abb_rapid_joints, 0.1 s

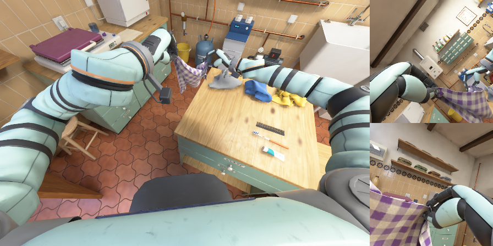R joints 62 63 -66 85 11 20 89, 608 -150 1096, 25 78 -58, 72 25 65, 0, tips 15 38 102, 21 47 105, 4 43 103. L joints 69 35 -40 139 54 -109 95, 420 -11 1241, 60 -33 -73, -64 35 -68, 0, tips 14 -41 102, 16 -48 106, 4 -37 101. Torso joints 310. Base. Head -6 54. Camera 97 -8 1425, 53 -6 -85, -10 -100 1
T_ROB_R: MoveAbsJ [62.0,62.7,-65.7,85.3,11.1,19.6,89.2], vmax, fine, tool0;
T_ROB_R: g_MoveTo 0.0;
T_ROB_R: Set_thumb [15.1,38.4,101.8];
T_ROB_R: Set_index [20.5,47.0,105.2];
T_ROB_R: Set_middle [3.9,43.0,103.3];
T_ROB_L: MoveAbsJ [68.6,34.7,-39.8,138.8,53.9,-109.2,95.3], vmax, fine, tool0;
T_ROB_L: g_MoveTo 0.0;
T_ROB_L: Set_thumb [13.9,-41.2,101.9];
T_ROB_L: Set_index [16.1,-48.0,106.2];
T_ROB_L: Set_middle [3.7,-37.0,101.2];
Set_torso [309.6];
Set_base [0.0,0.0,0.0];
Set_head [-5.7,54.4];

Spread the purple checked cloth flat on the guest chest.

T_ROB_R: MoveAbsJ [70.2,64.2,-73.9,82.2,6.3,23.2,91.3], vmax, fine, tool0;
T_ROB_R: Set_thumb [15.7,53.8,93.9];
T_ROB_R: Set_index [16.8,32.0,98.2];
T_ROB_R: Set_middle [4.2,39.9,101.1];
T_ROB_L: MoveAbsJ [67.7,32.5,-42.5,138.9,53.7,-113.8,98.2], vmax, fine, tool0;
T_ROB_L: Set_thumb [15.7,-56.9,93.5];
T_ROB_L: Set_index [16.6,-28.2,97.3];
T_ROB_L: Set_middle [3.7,-36.3,100.5];
Set_base [-0.1,0.0,0.0];
